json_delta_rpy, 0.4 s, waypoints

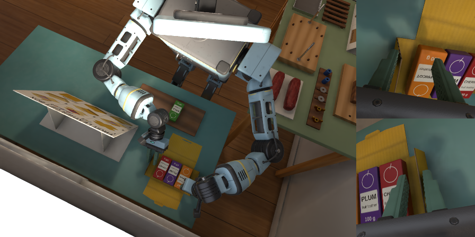R 573 90 52, 64 28 -72, 15 -96 -24, 21. L 590 289 53, 6 -22 -97, 16 -96 23, 48. Base. Camera 730 220 1069, -36 -13 -93, -54 84 9

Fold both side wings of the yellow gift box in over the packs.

{"right": {"position": {"x": 1.4, "y": -7.9, "z": -7.2}, "rotation": {"roll": -9.6, "pitch": -1.2, "yaw": -0.3}, "grip": 0.16}, "left": {"position": {"x": -3.3, "y": 20.4, "z": -9.9}, "rotation": {"roll": 9.7, "pitch": 1.6, "yaw": 0.1}, "grip": 0.16}, "base": {"forward": 0.0, "left": -0.1, "turn_left": 0.0}}
